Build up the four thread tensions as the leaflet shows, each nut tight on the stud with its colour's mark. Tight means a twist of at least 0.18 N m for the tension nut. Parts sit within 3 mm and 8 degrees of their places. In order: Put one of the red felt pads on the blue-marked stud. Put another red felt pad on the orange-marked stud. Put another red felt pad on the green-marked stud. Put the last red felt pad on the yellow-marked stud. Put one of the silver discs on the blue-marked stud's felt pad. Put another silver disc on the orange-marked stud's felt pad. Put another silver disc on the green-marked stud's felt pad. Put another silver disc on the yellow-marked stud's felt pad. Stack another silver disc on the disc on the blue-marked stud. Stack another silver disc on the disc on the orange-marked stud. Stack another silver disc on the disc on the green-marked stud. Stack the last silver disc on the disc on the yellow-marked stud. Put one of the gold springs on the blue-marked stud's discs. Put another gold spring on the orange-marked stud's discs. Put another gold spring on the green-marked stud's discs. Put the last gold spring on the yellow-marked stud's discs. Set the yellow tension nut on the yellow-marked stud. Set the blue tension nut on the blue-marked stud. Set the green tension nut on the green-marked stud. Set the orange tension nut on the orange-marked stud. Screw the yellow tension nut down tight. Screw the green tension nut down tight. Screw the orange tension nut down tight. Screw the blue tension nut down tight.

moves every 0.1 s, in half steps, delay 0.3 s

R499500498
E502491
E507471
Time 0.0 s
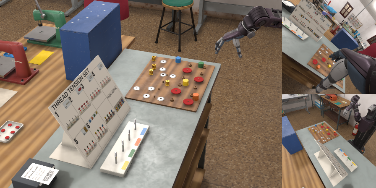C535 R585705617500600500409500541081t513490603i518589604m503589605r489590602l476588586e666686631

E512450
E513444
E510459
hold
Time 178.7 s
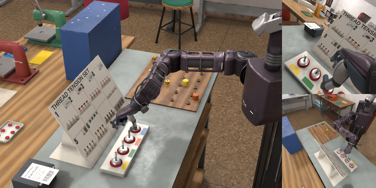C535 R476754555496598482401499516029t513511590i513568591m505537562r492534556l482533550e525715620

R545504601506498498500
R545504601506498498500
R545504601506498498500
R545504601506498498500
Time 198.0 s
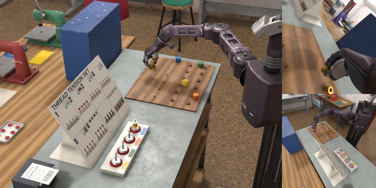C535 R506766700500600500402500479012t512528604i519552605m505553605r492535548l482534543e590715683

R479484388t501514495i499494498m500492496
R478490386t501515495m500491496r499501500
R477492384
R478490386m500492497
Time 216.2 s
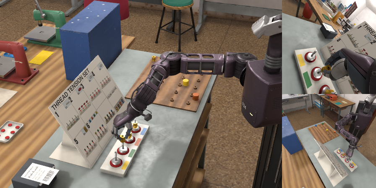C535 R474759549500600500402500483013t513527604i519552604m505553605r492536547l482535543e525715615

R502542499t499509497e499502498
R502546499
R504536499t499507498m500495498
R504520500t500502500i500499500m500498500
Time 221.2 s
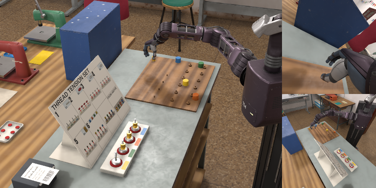C535 R506757711500600499432501574034t513516605i520562605m505562605r492534556l482533550e589720683

R512524562502510499500
R506526536
R502516516503502501500
hold
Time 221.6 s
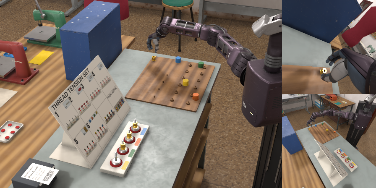C535 R511760733500600499441501581034t513516605i520562605m505562605r492534556l482533550e584718682

hold
hold
hold
hold
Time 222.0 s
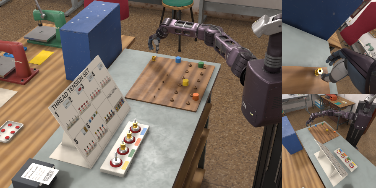C535 R512764739500600500443500582034t513516605i520562605m505562605r492534556l482533550e581717681

R498498494
hold
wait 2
R501518497
R501536497
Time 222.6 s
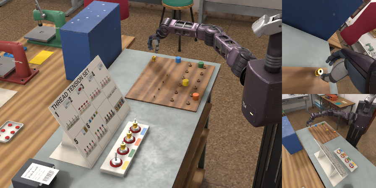C535 R511764738500600500443500582034t513516605i520562605m505562605r492534556l482533550e581717681

R499544498
R499538498
R501528497
R502518495
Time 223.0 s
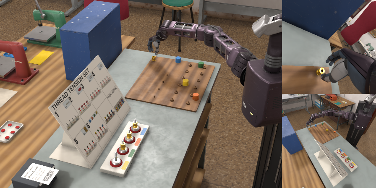C535 R511768738500600500443500582034t513516605i520562605m505562605r492534556l482533550e581717681

R502508495
hold
hold
Rt500507500i500494500m500494500
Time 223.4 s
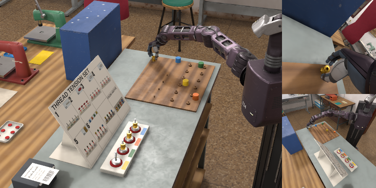C535 R511775738500600500443500582034t513516605i520562605m505562605r492534556l482533550e579718681

Rt500513500i500488500m500488500
Rt500508500i500493500m500493500
Rt500507498i499496499m500497499r500500499
Rt501513496i499494498m500494497r500500497l501500498
Rt501518493i498491497m500491496
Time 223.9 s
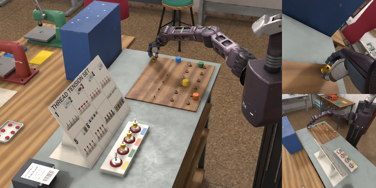C535 R511775738500600500443500582022t513522605i520557606m505557606r492534556l482533550e579718681

R501496497t501516494m500491496
R501490497t501515495r500500498l501500498
R500480496r500500498
R500464496m499491497r500500498l500500498
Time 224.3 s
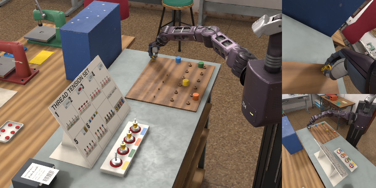C535 R511775738500600500443500582012t513528604i520552605m505554605r492534553l482533548e579718681

R502454495
R503466497r500500498l500500498
hold
hold
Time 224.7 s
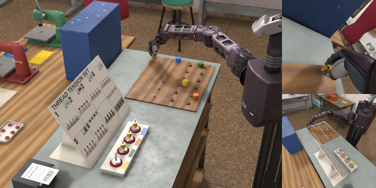C535 R511770738500600500443500582012t513528604i519552605m505553605r492534551l483533546e580717681

Rr500501498l500501499
R500496494
R498480479500498500500
R493464462500496500500
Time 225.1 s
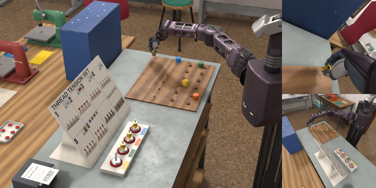C535 R511767738500600500443500582011t513528604i519552605m505553605r492534549l482533545e580717681

R488462432500490500500t500515495r499501499l500501499
R482468406500486500500
R480478392500484500500e523514504
R478486386500482500500
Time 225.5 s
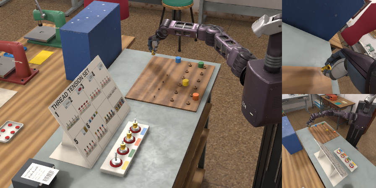C535 R510764735500600500442500581011t513528604i519552605m505553605r492535548l482534544e583717682

R476492387500482500500
R476494387499482498500
R475496385497482499500
R477496384497480499500
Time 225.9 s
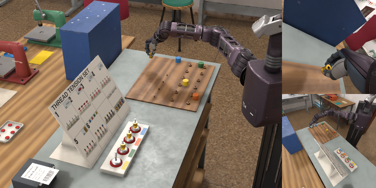C535 R506759714499600501433499574012t512528604i519551605m505553605r491535547l482535543e589720683

R477494384497480499500
R475494385497480499500
R475496385499480498500
R478496386500482500500
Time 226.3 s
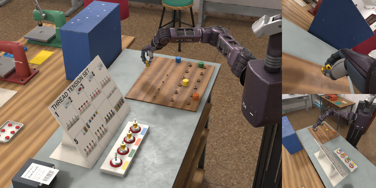C535 R501757690500600501424499565012t512528604i519551605m505553605r491535547l482535543e587718683

R478496386500482500500
R476494387497480499500
R476494387497480499500e442476474
R479494388500482500500e440470468
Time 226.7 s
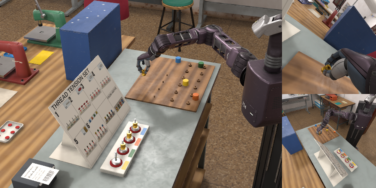C535 R496756666500600501416499554012t512528604i519551605m505553605r491535547l482535543e578715681

R479494388500482500500
R479492388500482500500
R478494386498482501500
R478494386498482501500e437466446
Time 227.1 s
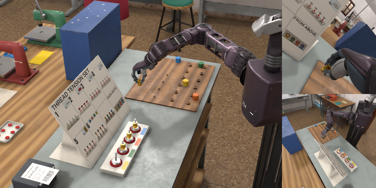C535 R491756642500600500409500542012t512528604i519551605m505553605r491535547l482535543e565710675

R477494389500482500500e439462438
R479492388500482500500e443460433
R479494388500482500500e447462427
R479492388498484501500e449472421
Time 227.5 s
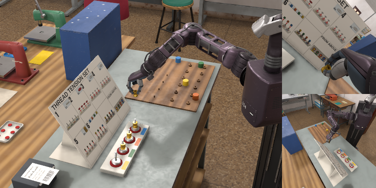C535 R485754615500600500404500528012t512528604i519551605m505553605r491535547l482535543e548702661

R479492388498484501500e453484420
R479494390500484500500e459490419
R479494390500484500500
R479494388499486503500
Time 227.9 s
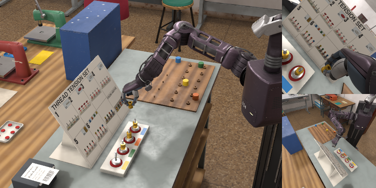C535 R481753594500600500401500517012t512528604i519551605m505553605r491535547l482535543e539697648

R478492386499486503500
R479494388498488501500
R480496387500488500500t500514495i500493498m500491496r500501500e483506399
R479498388501488502500e491510396
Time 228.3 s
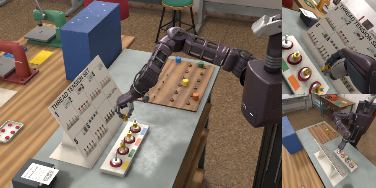C535 R475752571501600500400501506012t512528604i519551605m505553605r491535547l482535543e530696629

R480502398499490503500
R482508408499492503500
R488518432499494503500
R494524457501496502500
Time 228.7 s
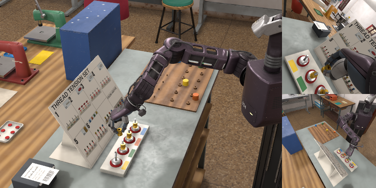C535 R470752544501600501400501495011t512528604i520551605m505553605r491536547l482535543e526699602

R497514482
hold
hold
hold
